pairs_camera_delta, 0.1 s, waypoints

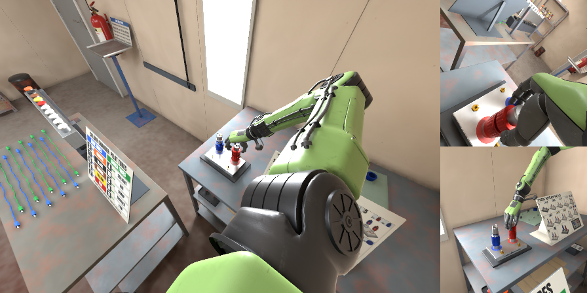R 79 13 839, 3 55 83, -94 -26 21, 50, tips 15 14 124, 24 80 126, 6 79 125, -10 40 66. Base. Head -52 50. Camera 1628, 0 -64 -77

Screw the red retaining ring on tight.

position x=+0 y=+0 z=+0 grip=-11 thumb thumb_x=+0 thumb_y=+5 thumb_z=+0 index index_x=+0 index_y=-8 index_z=+0 middle middle_x=+0 middle_y=-7 middle_z=+0 ring ring_x=+0 ring_y=+1 ring_z=-1 | base forward=+0 left=+0 turn_left=+0.0 | head pan=+0.3 tilt=+0.2
